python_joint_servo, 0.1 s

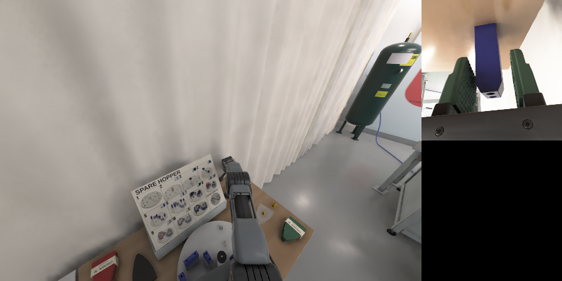R joints 24 80 43 -22 40 -128, 663 -312 852, 20 -35 -91, 87 50 0, 39. Torso joints 594. Base. Camera 22 132 1643, 78 -33 -54, -39 -92 0
arm.servo_j([0.410, 1.400, 0.746, -0.389, 0.691, -2.240])
arm.gripper.move(0.039)
torso.move(0.594)
base.move(0.000, 0.000, 0.000)

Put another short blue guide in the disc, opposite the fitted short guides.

arm.gripper.move(0.012)
